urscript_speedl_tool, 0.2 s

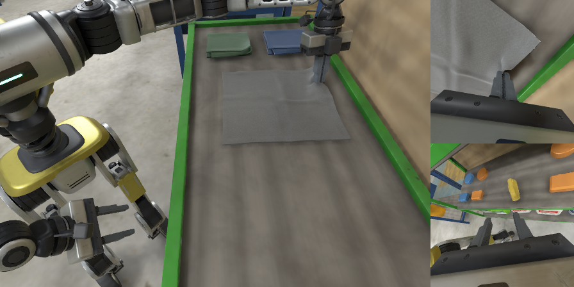R -229 536 243, 57 66 48, 34 34 -88, 46. L 269 408 587, 5 98 -20, 98 -1 19, 4. Camera 1449, -3 75 66, 100 4 0

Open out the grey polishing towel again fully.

speedl(in_tool([0.000, 0.000, 0.000, 0.00, 0.00, 0.00]), a=5) # right
rq_move(148) # right
speedl(in_tool([-0.006, -0.127, -0.159, 0.00, 0.00, -0.02]), a=5) # left
rq_move(250) # left
